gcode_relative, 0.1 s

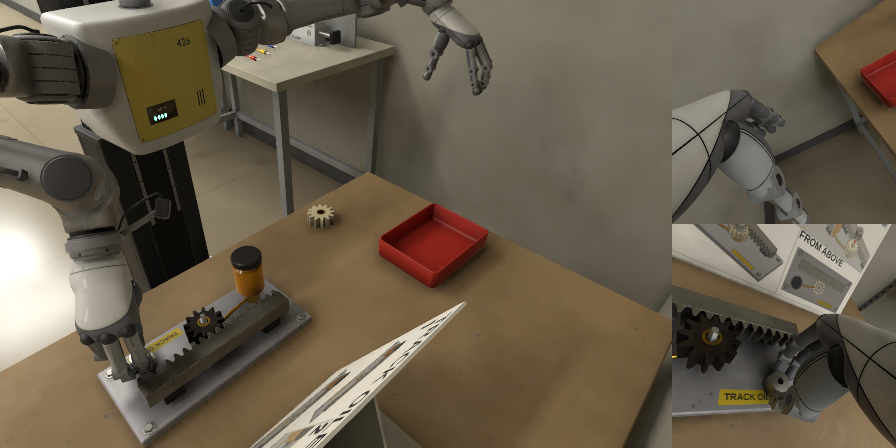R 533 -410 33, 0 0 -100, 81 -59 0, 23, tips 15 31 133, 26 70 135, 6 69 135, -11 47 60. L 607 364 211, 0 0 -100, -100 0 0, 104, tips 9 10 133, 25 -112 135, 7 -113 135, -11 -113 131. Base. Camera 967 -545 542, -47 64 -61, 80 60 1

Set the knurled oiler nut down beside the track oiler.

T1 G91 G1 X1.6 Y2.7 Z10.7 A0.0 B0.0 C-2.2 S31.2
T1 M100 (thumb) -0.5 -3.1 0.4
T1 M100 (index) 0.0 3.3 0.1
T1 M100 (middle) 0.0 3.8 0.0
T1 M100 (ring) 0.0 -1.0 2.0
